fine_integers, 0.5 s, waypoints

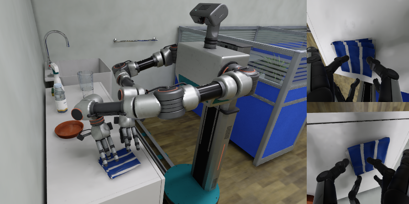R 539 65 57, 15 24 -96, -4 97 23, 44, tips 0 -31 145, 23 103 129, 0 30 147, -23 103 129. L 634 100 57, -15 24 -96, -4 -97 -23, 43, tips 0 31 145, 23 -98 133, 0 -30 147, -23 -102 129. Base. Camera 769 778 663, -41 -79 -46, -90 44 5
53895,6542,5719,-327,29653,3562,4357,0,-3128,14500,2303,10275,12886,0,2999,14663,-2303,10276,12900,63386,9981,5668,-28956,313,2253,4304,0,3091,14517,2303,-9773,13341,0,-2982,14652,-2303,-10223,12942,0,0,0

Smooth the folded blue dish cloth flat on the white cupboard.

53939,7467,5495,-241,29640,3149,9170,0,-5485,14506,2303,10232,12940,0,5401,14680,-2303,10302,12875,63476,10784,5453,-29166,253,2337,9212,0,5607,14533,2303,-10195,12935,0,-5384,14669,-2303,-10181,12953,0,1,0
